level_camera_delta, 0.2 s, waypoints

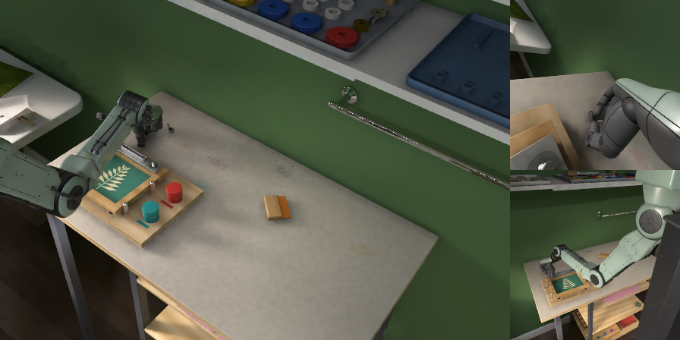R -276 1150 1324, 1 100 4, 12 -4 99, 6, tips 22 37 129, 24 71 131, 8 53 79, -13 50 70. Base. Camera 1148, 4 69 72, 100 -5 0

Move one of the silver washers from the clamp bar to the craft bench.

R498483499500500500510t500495501i499508500m500500504r500499503 B500500500
